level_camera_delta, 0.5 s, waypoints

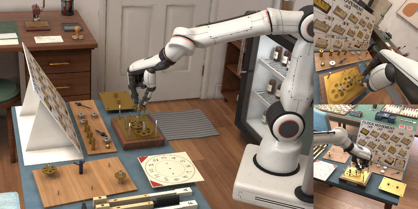R -9 787 1601, -4 100 3, -84 -5 54, 0, tips 21 50 177, 23 79 179, 10 64 90, -14 60 80, -31 59 73. Base. Camera 913, 3 45 89, 100 -7 0

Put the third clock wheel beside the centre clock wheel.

R500503501500500500501t500508498i501492497m500500500r500500500l501499501 B500500500
